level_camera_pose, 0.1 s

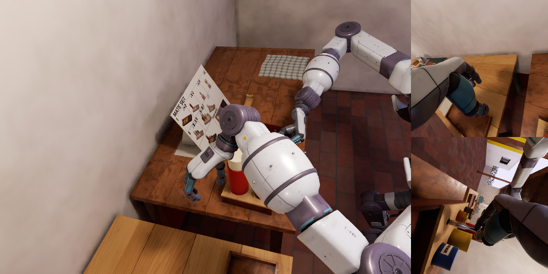R 187 879 852, -91 28 -29, 30 -3 -95, 2, tips 20 44 153, 29 66 155, 6 67 154. L -85 713 535, 0 100 0, 89 0 46, 64, tips 22 -16 153, 30 -100 155, 5 -100 155. Base. Camera 1027, -9 69 72, 99 13 0
R547720463409528471530497405002t500500500i500500500m500500500 L479678384500600500589500546064t500500500i500500500m500500500 B500500500

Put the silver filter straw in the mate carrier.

R547724463409529471530496405000t503512497i500492497m500496498 Li500499500
